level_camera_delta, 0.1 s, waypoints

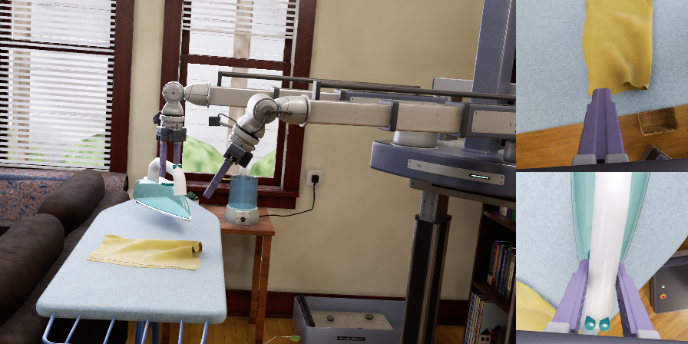R -237 340 1799, 0 100 0, 83 0 56, 29. L -92 311 1437, -47 88 0, 1 0 100, 0. Camera 1373, 1 17 98, 100 -8 0

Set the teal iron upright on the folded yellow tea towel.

R490500410500472500471 L500499500500500500500
